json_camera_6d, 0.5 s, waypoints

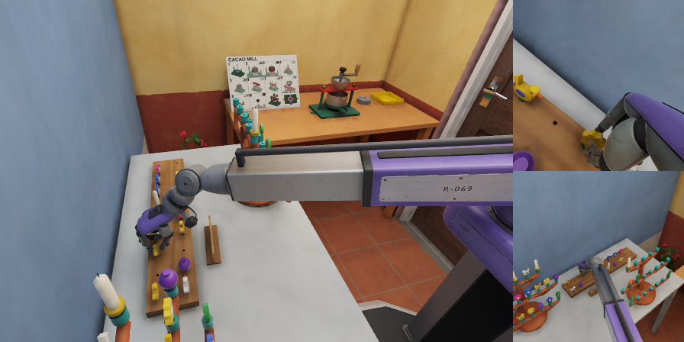R -268 203 730, -7 81 59, -96 11 -26, 1, tips 15 33 122, 16 63 122, 7 36 87, -8 31 78, -18 32 70. Base. Camera 1468, 4 -80 -60
{"arm": {"position": [-0.268, 0.203, 0.730], "rotation": [0.268, 0.581, -0.768, -0.961, 0.105, -0.256], "gripper": 0.001, "thumb": [0.015, 0.033, 0.122], "index": [0.016, 0.063, 0.122], "middle": [0.007, 0.036, 0.087], "ring": [-0.008, 0.031, 0.078], "little": [-0.018, 0.032, 0.070]}, "base": [0.000, 0.000, 0.000]}

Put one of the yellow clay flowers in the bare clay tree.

{"arm": {"position": [-0.267, 0.207, 0.733], "rotation": [0.268, 0.581, -0.768, -0.961, 0.105, -0.256], "gripper": 0.000, "thumb": [0.015, 0.041, 0.122], "index": [0.016, 0.060, 0.122], "middle": [0.006, 0.036, 0.087], "ring": [-0.009, 0.031, 0.077], "little": [-0.018, 0.032, 0.071]}, "base": [0.000, 0.000, 0.000]}
